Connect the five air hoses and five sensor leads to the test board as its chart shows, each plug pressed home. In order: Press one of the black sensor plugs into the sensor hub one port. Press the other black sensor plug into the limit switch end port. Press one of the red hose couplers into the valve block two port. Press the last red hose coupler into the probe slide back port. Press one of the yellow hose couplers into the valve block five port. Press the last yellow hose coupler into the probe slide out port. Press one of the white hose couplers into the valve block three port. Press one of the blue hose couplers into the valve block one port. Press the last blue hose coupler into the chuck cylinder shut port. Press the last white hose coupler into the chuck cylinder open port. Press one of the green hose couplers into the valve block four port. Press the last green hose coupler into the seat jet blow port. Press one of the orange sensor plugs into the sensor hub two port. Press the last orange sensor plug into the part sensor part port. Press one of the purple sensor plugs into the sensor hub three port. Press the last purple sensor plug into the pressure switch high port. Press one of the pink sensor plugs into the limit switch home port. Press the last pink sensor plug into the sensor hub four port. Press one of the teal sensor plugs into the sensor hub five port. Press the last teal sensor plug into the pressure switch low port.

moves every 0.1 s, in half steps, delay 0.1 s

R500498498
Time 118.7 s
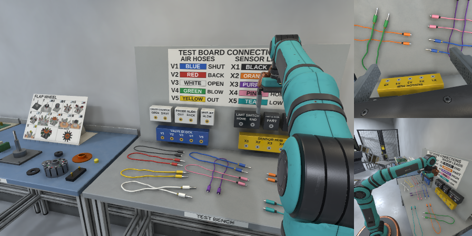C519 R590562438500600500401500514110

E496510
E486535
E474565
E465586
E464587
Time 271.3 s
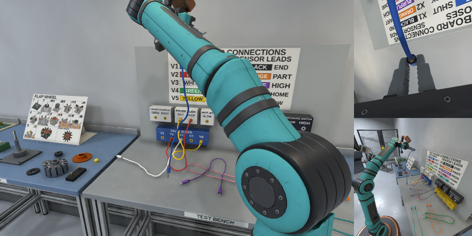C519 R519493452571531564433500574014

hold
hold
hold
hold
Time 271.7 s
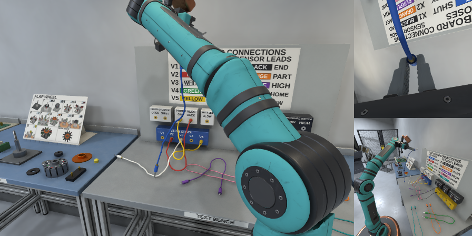C519 R519493452571531564433500574014

hold
hold
hold
hold
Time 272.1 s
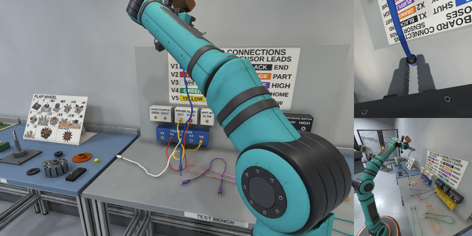C519 R519493452571531564433500574014

hold
hold
hold
hold
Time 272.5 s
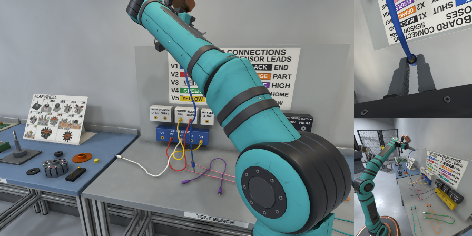C519 R519493452571531564433501574014

hold
hold
hold
hold
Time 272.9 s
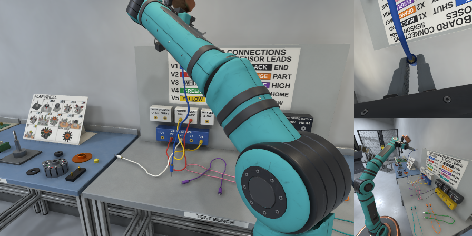C519 R519493452571531564433500574014

hold
hold
hold
hold
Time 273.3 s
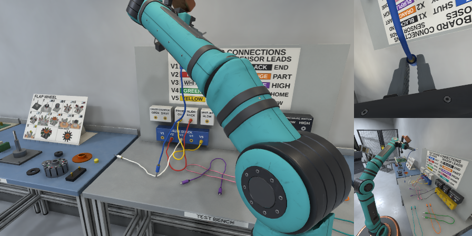C519 R519493452571531564433500574014

hold
hold
hold
hold
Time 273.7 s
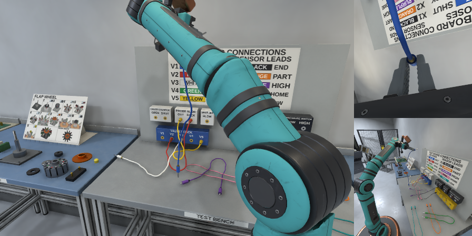C519 R519493452571531564433500574014

hold
hold
hold
hold
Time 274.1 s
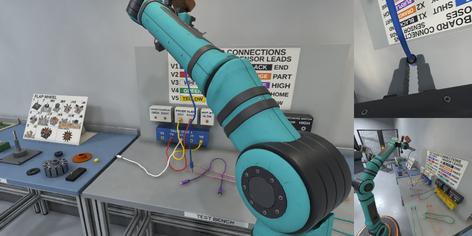C519 R519493452571531564433501574014

hold
hold
hold
hold
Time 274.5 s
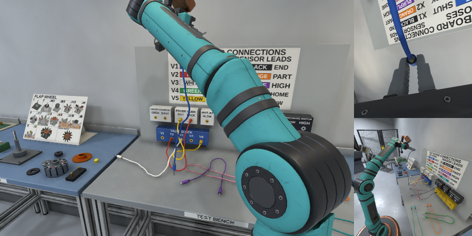C519 R519493452571531564433501574014

hold
hold
hold
hold
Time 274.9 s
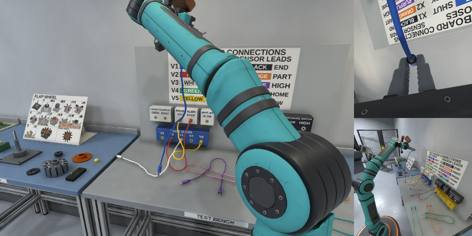C519 R519493452571531564433500574014

hold
hold
hold
hold
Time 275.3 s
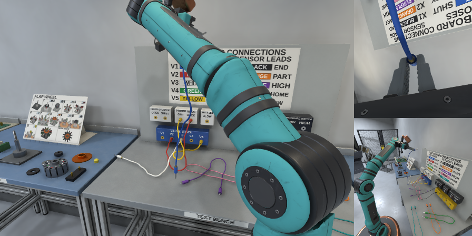C519 R519493452571531564433500574014

hold
hold
hold
hold
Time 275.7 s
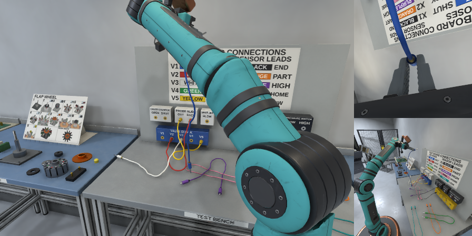C519 R519493452571531564433501574014

hold
hold
hold
hold
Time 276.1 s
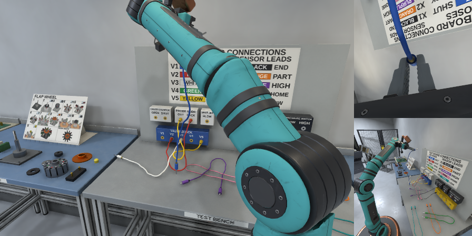C519 R519493452571531564433501574014

hold
hold
hold
hold
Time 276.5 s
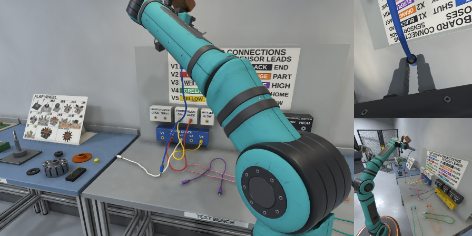C519 R519493452571531564433500574014

hold
hold
hold
hold
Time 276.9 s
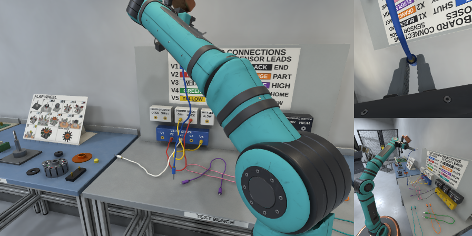C519 R519493452571531564433500574014

hold
hold
hold
hold
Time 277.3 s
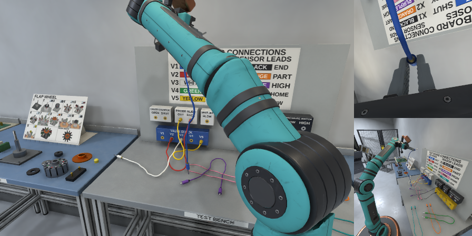C519 R519493452571531564433501574014

hold
hold
hold
hold
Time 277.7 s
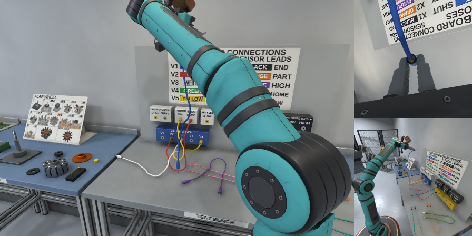C519 R519493452571531564433500574014

hold
hold
hold
hold
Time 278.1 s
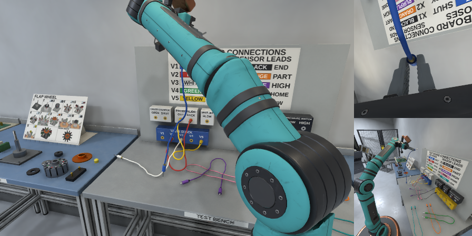C519 R519493452571531564433500574014

hold
hold
hold
hold
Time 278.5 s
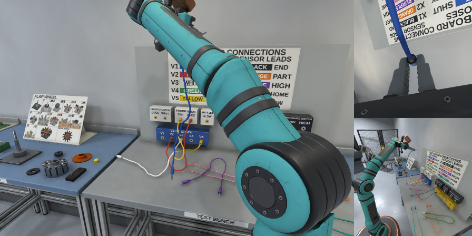C519 R519493452571531564433500574014

hold
hold
hold
hold
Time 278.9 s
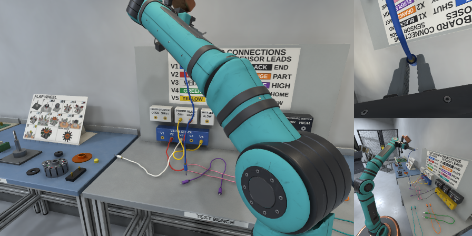C519 R519493452571531564433501574014

hold
hold
hold
hold
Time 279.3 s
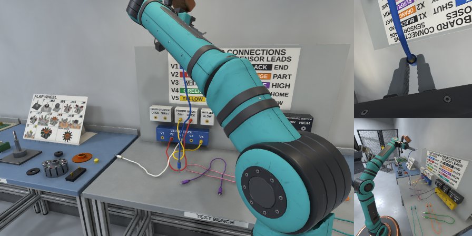C519 R519493452571531564433500574014

hold
hold
hold
hold
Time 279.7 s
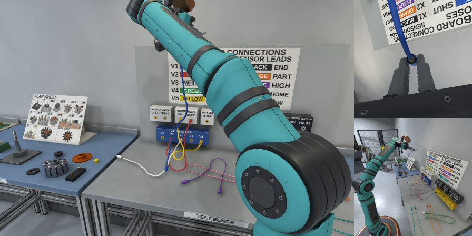C519 R519493452571531564433501574014

hold
hold
hold
hold
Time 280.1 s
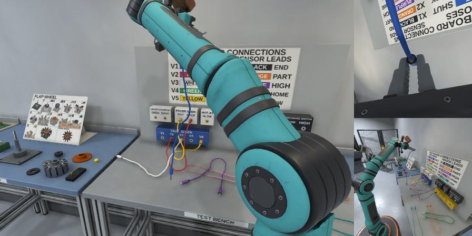C519 R519493452571531564433500574014

hold
hold
hold
hold
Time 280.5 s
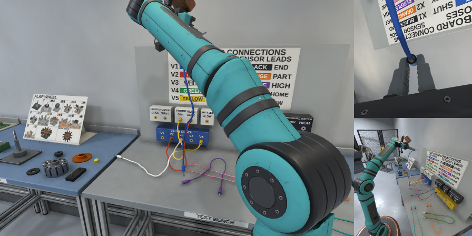C519 R519493452571531564433501574014

hold
hold
hold
hold
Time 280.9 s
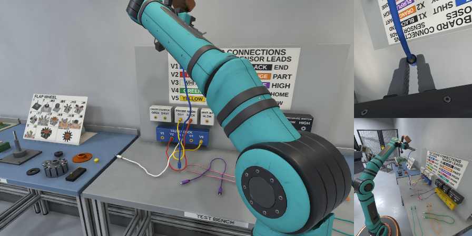C519 R519493452571531564433501574014

hold
hold
hold
hold
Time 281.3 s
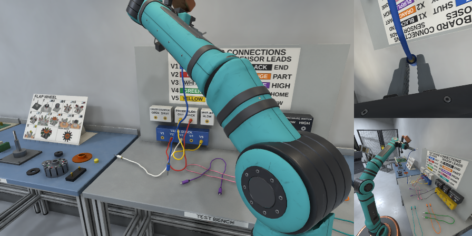C519 R519493452571531564433500574014

hold
hold
hold
hold
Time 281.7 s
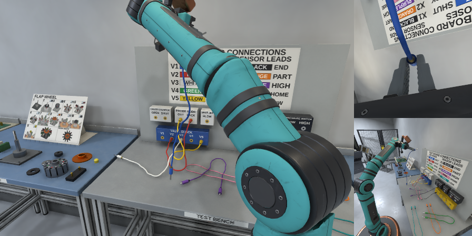C519 R519493452571531564433500574014

hold
hold
hold
hold
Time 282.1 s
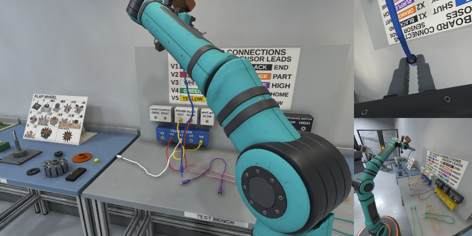C519 R519493452571531564433501574014

hold
hold
hold
hold
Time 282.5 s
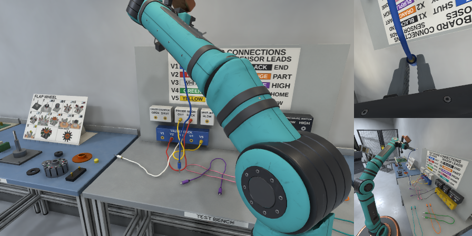C519 R519493452571531564433501574014

hold
hold
hold
hold
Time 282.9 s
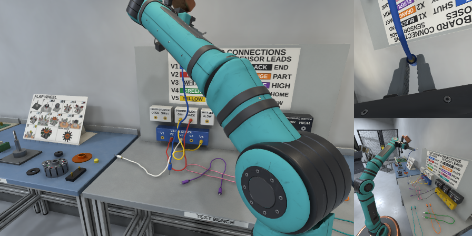C519 R519493452571531564433500574014

hold
hold
hold
hold
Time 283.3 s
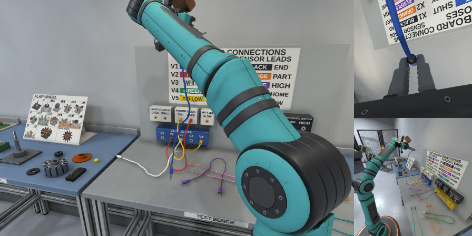C519 R519493452571531564433500574014

hold
hold
hold
hold
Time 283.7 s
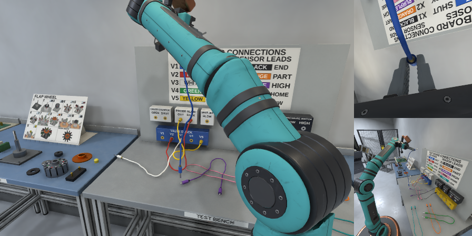C519 R519493452571531564433501574014

hold
hold
R489496500
R473494504
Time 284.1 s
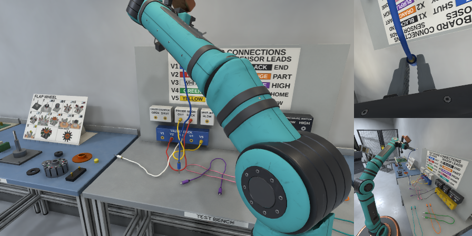C519 R518493452571531564433500574014

R450496510
R436496512500502500500
R424496517
R417494521500504500500
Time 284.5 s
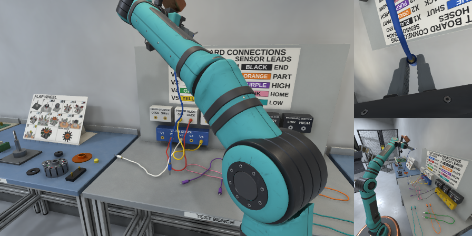C519 R507493455571531563433501575014

R418494528500504500500
R420494536500506500500
R428496548
R435498559501506499500
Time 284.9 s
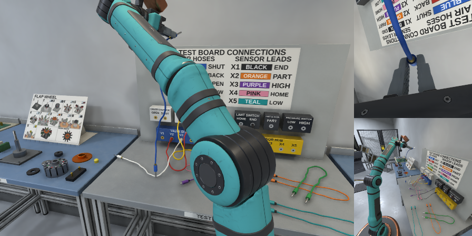C519 R492492462573531561435501576014

R448506572501506499500
R458512581501508499500
R471520582
R478526579500506500500
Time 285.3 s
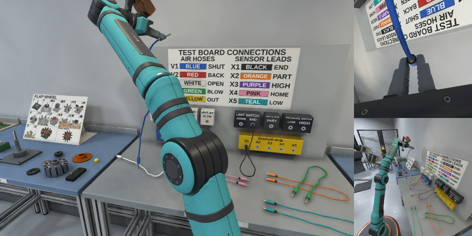C519 R484494474575531559438501579014

R486542570
R489562565500502503500
R495578549499502504500
R499586536498500506500
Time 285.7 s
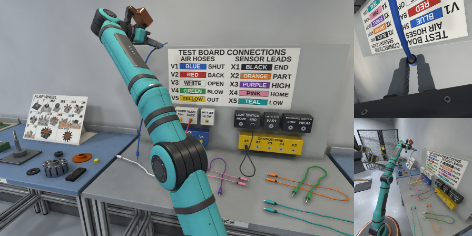C519 R481503487576531557440501580014

R500594528495498506500
R501596524494498508500
R497596519492498509500
R496594515491498511500
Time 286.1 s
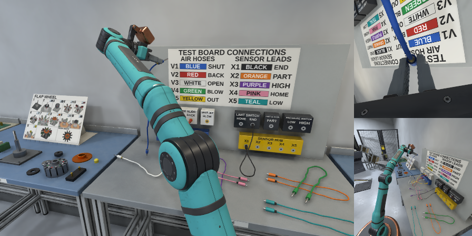C519 R481522494575536556440501580014

R492594512491498511500
R492594512490496512500
R494594510491496513500
R495596512490496515500
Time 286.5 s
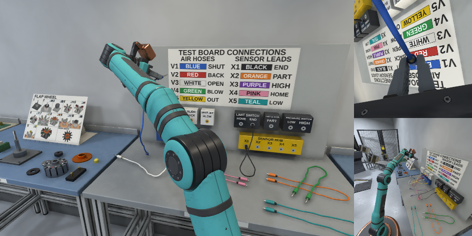C519 R479537496572543555438501579014

R495596509491496513500
R493596507491496513500
R493596505492496512500
R495596506495494512500
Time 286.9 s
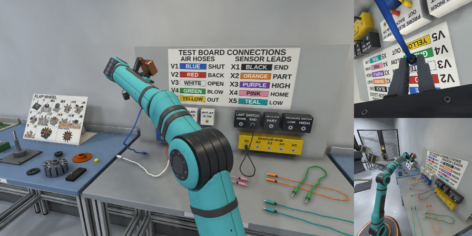C519 R478555498567551554437501577014

R491596510495490509500
R486592515495486509500
R485582513494484506500
R487568510494484506500
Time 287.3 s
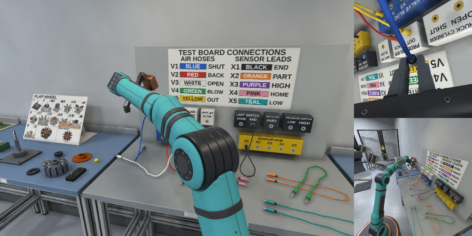C519 R475575501560557557431500572014

R491550503497486503500
R496534501498488504500
R497518500
R500506500
